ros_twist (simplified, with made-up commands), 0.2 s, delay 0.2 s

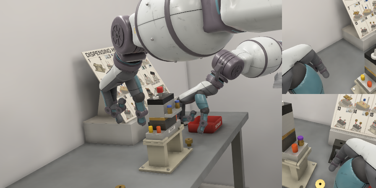R 795 127 56, -7 40 -92, 99 16 0, 35, tips 21 21 153, 22 98 155, 9 54 93. L 780 447 182, -2 -23 -97, -100 3 1, 35, tips 21 -20 153, 21 -96 155, 9 -54 93. Camera 199 1113 404, 61 -77 -18, -79 -60 -11

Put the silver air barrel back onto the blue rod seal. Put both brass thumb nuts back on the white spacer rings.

right_twist: {linear: {x: 0.000, y: 0.002, z: 0.000}, angular: {x: 0.00, y: 0.00, z: 0.00}}
right_gripper: {position: 0.028}
right_thumb: {thumb_x: 0.000, thumb_y: 0.016, thumb_z: -0.005}
right_index: {index_x: 0.000, index_y: -0.018, index_z: -0.005}
right_middle: {middle_x: 0.000, middle_y: 0.001, middle_z: -0.007}
left_twist: {linear: {x: -0.008, y: 0.139, z: -0.193}, angular: {x: -0.26, y: 0.00, z: -0.19}}
left_gripper: {position: 0.030}
left_thumb: {thumb_x: -0.005, thumb_y: 0.009, thumb_z: 0.005}
left_index: {index_x: -0.003, index_y: -0.017, index_z: 0.004}
left_middle: {middle_x: 0.000, middle_y: 0.000, middle_z: 0.013}
